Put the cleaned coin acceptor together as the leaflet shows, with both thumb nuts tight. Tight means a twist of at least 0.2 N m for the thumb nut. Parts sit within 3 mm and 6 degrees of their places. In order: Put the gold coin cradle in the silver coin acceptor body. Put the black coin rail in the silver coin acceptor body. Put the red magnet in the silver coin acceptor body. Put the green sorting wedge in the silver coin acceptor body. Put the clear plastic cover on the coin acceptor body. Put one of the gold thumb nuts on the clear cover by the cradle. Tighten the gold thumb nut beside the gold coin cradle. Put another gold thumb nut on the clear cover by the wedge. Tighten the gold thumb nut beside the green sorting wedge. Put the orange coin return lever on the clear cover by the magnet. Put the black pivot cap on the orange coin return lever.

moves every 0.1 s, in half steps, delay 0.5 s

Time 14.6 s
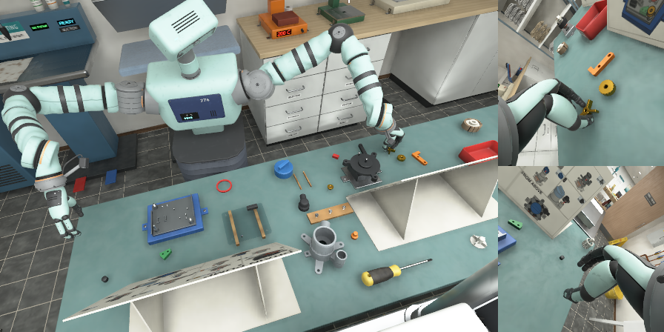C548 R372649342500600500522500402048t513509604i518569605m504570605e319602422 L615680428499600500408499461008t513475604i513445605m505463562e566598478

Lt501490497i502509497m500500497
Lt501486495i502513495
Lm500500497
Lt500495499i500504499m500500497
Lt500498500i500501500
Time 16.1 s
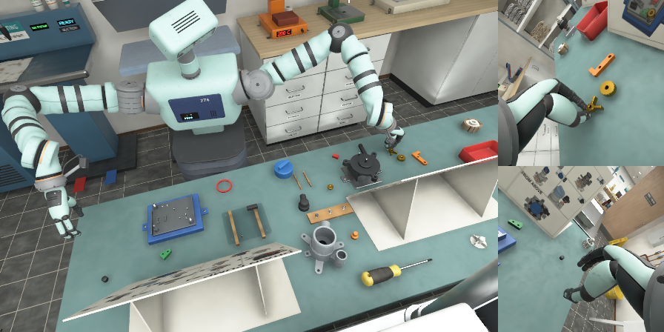C548 R372649342500600500522500402048t513509604i518569605m504570605e319602422 L615678428499600500408499461000t513468603i514453604m506463554e566597479

L499478501
L499482501
L499488501
hold
hold
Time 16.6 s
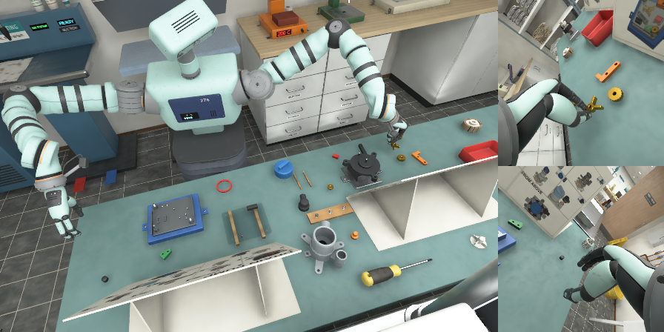C548 R372649342500600500522500402048t513509604i518569605m504570605e319602422 L615671428499600500408499461000t513468603i514453605m506463554e564594481

hold
E491501
E468505
E437509
E415513
E412513
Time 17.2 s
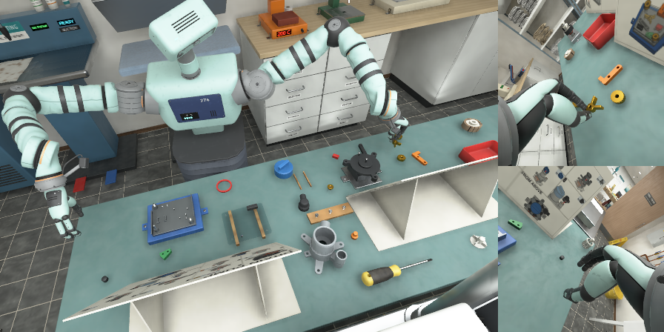C548 R372649342500600500522500402048t513509604i518569605m504570605e319602422 L615669428499600500408499461000t513468603i514453605m506463554e563594481

E432510
hold
hold
hold
hold
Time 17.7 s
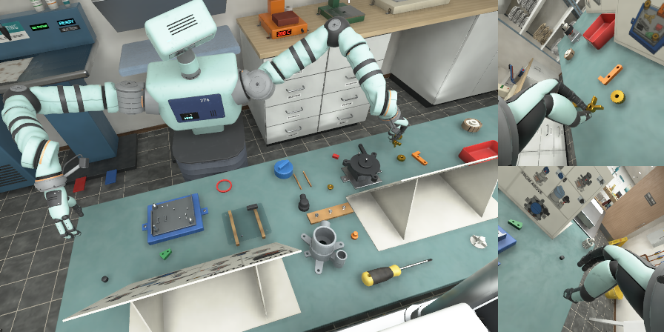C548 R372649342500600500522500402048t513509604i518569605m504570605e319602422 L615669428499600500408499461000t513468603i514453605m506463554e563594481

hold
hold
hold
L496476501500502500500
L488452498500504500500
L477434494500508500500
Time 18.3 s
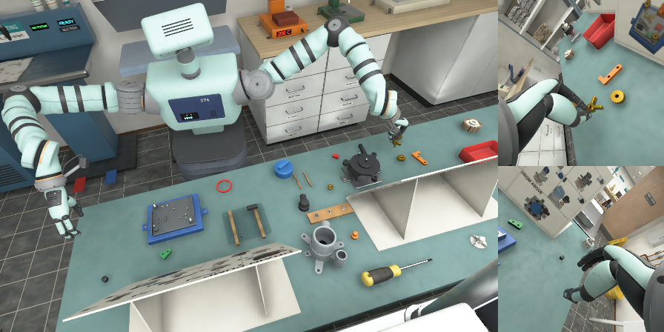C548 R372649342500600500522500402048t513509604i518569605m504570605e319602422 L615669428499600500408499461000t513468603i514453605m506463554e563594481

L463428489500512500500e486486521
L442446477500520500500t502495499i501505498m500499499
L421470466500528500500t501493498i501507497
L410486460500530500500t501492497i501508497
L409494457500532500500t501490497i501509497
L407496457499532502500t502489496i502511496e509510493
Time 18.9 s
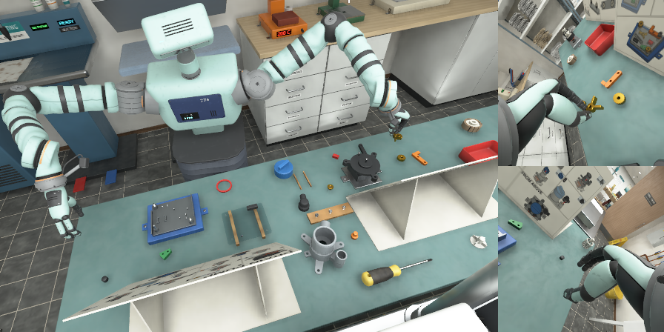C548 R372649342500600500522500402048t513509604i518569605m504570605e319602422 L610657426500600500406500467000t513468603i514453605m506463554e560590485

L405496458499532502500t501488495i502513495
L406496459499532502500
L408496459499532502500t501487495
L408496459499534502500
L408496459501532503500e531536456
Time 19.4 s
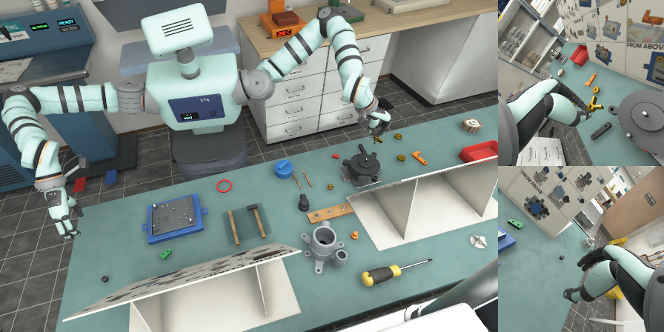C548 R372649342500600500522500402048t513509604i518569605m504570605e319602422 L586653415501600500400501495000t514467604i514454604m506462553e559589487

L408496459501532503500
L410496460499532502500
L410498460499530502500
L410498460499528502500
L407500463499528502500e513582392
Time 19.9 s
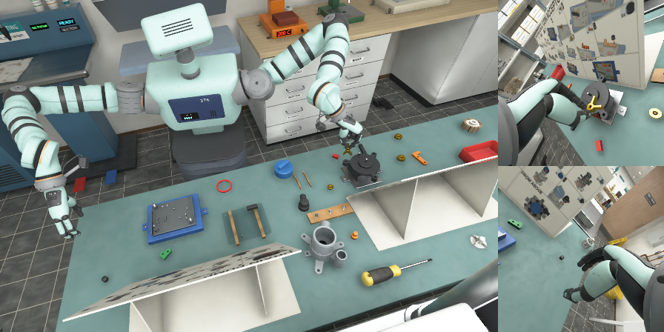C548 R372649342500600500522500402048t513509604i518569605m504570605e319602422 L561652403501600501403501526000t513467603i514454605m506462553e564594479

L403500464499528502500
L402498465499526502500e478524395
L403500468500526500500e466498405
Re501504496 L404500470500524500500e459486411
L404500472499522502500e453482418
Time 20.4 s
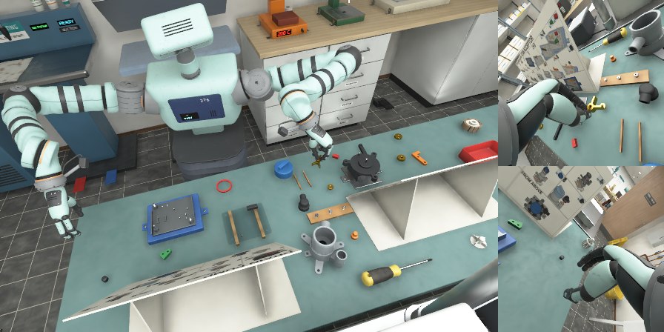C548 R372649342500600500522500402048t513509604i518569605m504570605e319602422 L537652392500600500414500552000t513467603i514454605m506462553e571613456

Re501510496 L406504471499522502500e447480422
L406498473499522502500e442468429
Re500514494 L407506476499520502500
L406496473499518504500
L402500478499518504500
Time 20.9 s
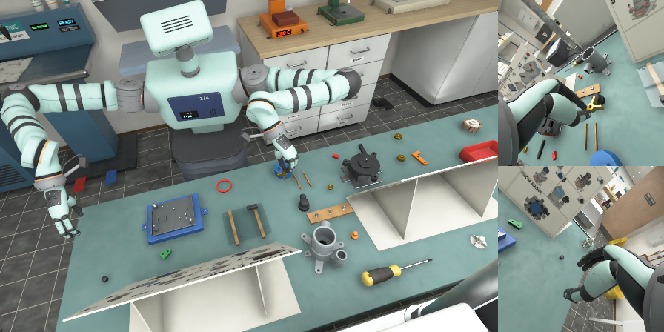C548 R372650342500600501522501402048t513509604i518569605m504570605e319601422 L510653382501600501429500570000t513467603i514454605m506462553e561613429

L401506480499518502500e423494441
Re504502495 L402504476499518502500
L403504474499518502500
L402502476499518504500
L403506481499518504500e422530462
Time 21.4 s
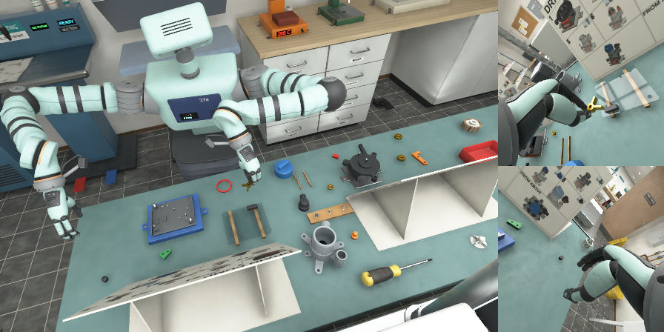C548 R372649342500600500522500403048t513509604i518569605m504570605e319602423 L484653374501600500443500582000t513467603i514454605m506462553e543608410

L404504479499518502500
L405504475499518502500e421540472
L407510476499516504500
L414518478499516504500
L445534487499512504500
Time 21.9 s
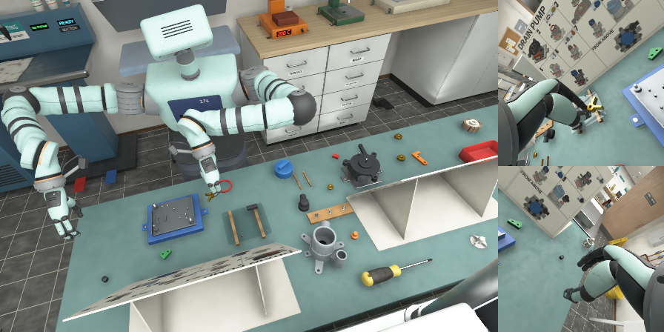C548 R372649342500600500522500402048t513509604i518569605m504570605e319602423 L456655367501600500458500591000t513467603i514454605m506462553e520608398

L480550495
L498548499e499552496
L502534501t502493498i502509497
L504516501t501497499i501505498
L501502503
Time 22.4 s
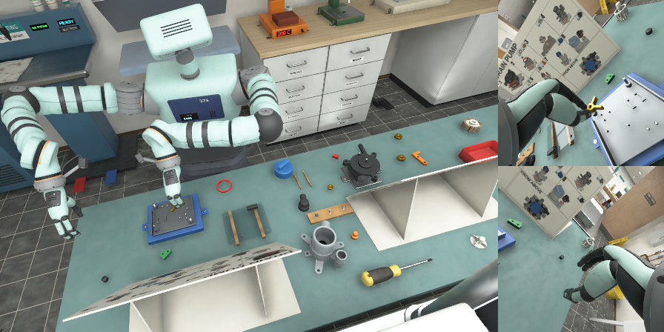C548 R371650342500600500522500402048t513509604i518569605m504570605e319602423 L433660361501600500472500596000t513467603i514454605m506462553e501617392

hold
Lt501495498
hold
hold
L506498502
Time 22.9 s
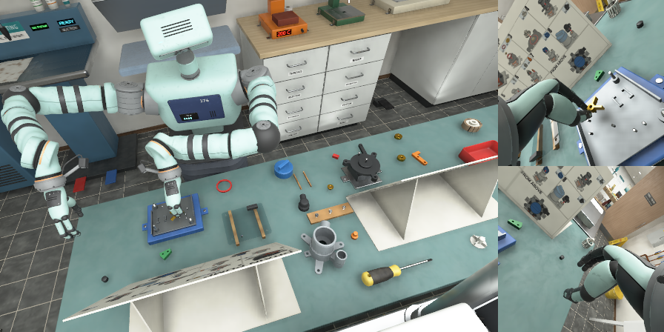C548 R372649342500600500522500402048t513509604i518569605m504570605e319602423 L432668361500600500472500596000t514468604i514454605m506462553e500624392

hold
L503496503
hold
hold
L505498504499502502500
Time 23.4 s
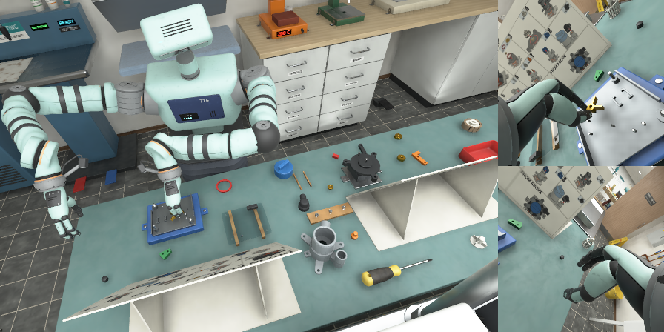C548 R372649342500600500522500402048t513509604i518569605m504570605e319602423 L432668361500600500472500596000t514468604i514454604m506462553e501625392

L508500503496502505500
L508500503495502509500
L506500502494502511500
L508502503494502511500
L508502503492504510500
L506502502492504510500
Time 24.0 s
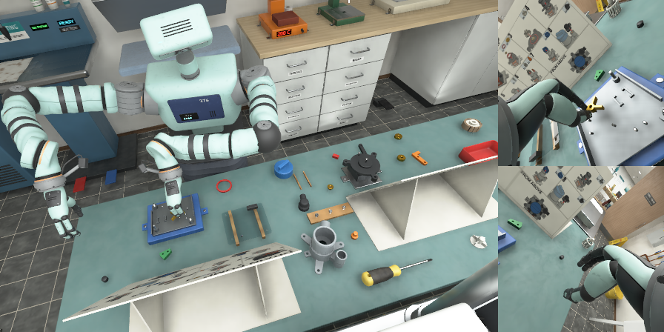C548 R371649342500600500522500402048t513509604i518569605m504570605e319602423 L433669361499600500473500596000t514468604i514454604m506462553e503625392

L506500502495502509500
L505500504497502508500
L503498503496502505500
hold
hold
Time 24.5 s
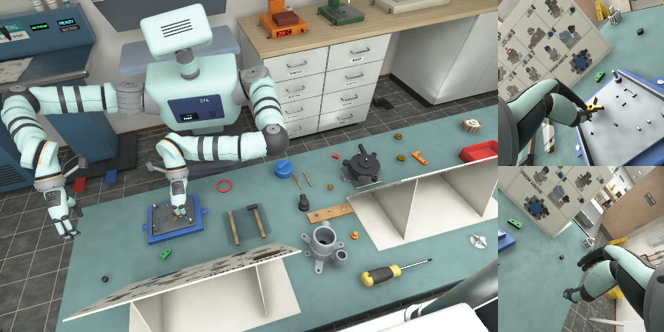C548 R372649342500600500522500402048t513509604i518569605m504570605e319602423 L434670361489599493476504597000t514468604i514454604m506462553e508630393

L501498503500498500500
L499498502
L499498502500498500500
L501498503
L503498503
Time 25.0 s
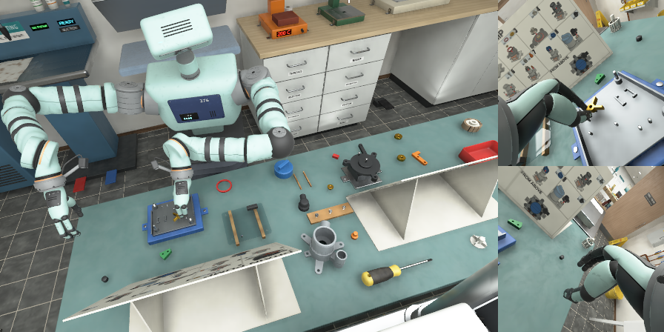C548 R372649342500600500522500402048t513509604i518569605m504570605e319602423 L435670361485598491477506597000t514468604i514454604m506462553e511632393

L503500503
L501502503
L501502503
L501502503
hold
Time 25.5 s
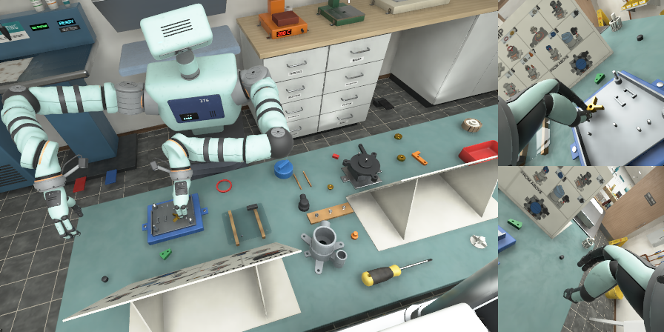C548 R371649342500600500522500402048t513509604i518569605m504570605e319602423 L434671361485598491475505597000t514468604i514454604m506462553e510632393

L501500503
L501500503
L501500503
L503500503t500495499
hold
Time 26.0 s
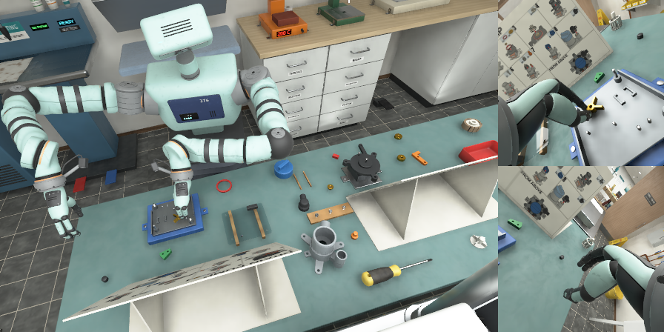C548 R372649342500600500522500402048t513509604i518569605m504570605e319602423 L434672361485598491475505597000t514468604i514454604m506462553e510633393

L501496503
hold
hold
Lt500496499i500504499
L501498503t500499500i500501500
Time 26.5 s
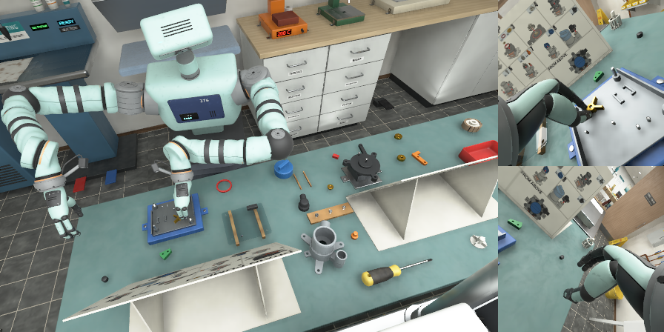C548 R371649342500600500522500402048t513509604i518569605m504570605e319602423 L434673361485598491475505597000t514468604i514454604m506462553e510633393

Lt500501500i500499500
Lt500501500
Lt500502500i500498500
L501498503t500503500i500498500
hold
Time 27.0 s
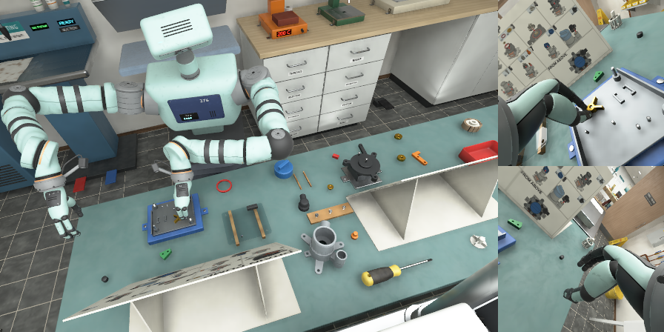C548 R372649342500600500522500402048t513509604i518569605m504570605e319602423 L434673361485598491475505597000t514468604i514453605m506462553e510633393

Lt500502500i500498500m500500502
Lt500503500i500498500
Lt500504500i500496500m500502504
Li499496500m500501503
Lt499503500
Lt499503500m500500502
hold
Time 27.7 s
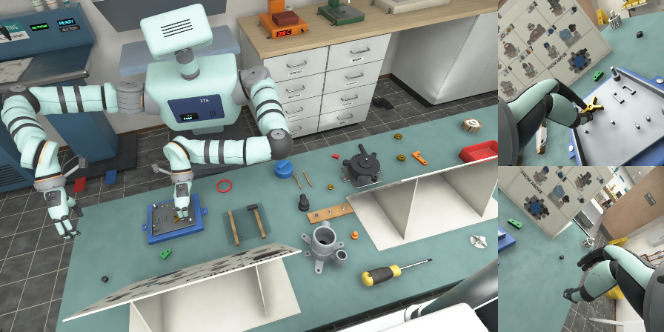C548 R372649342500600500522500402048t513509604i518569605m504570605e319602423 L434673361485598491475505597003t513472604i514450605m506462554e510633393

Lm500500502
Lt500502501
Lt500501501m500500502
hold
L503490503i500499500m499500502
L504482501t500502500
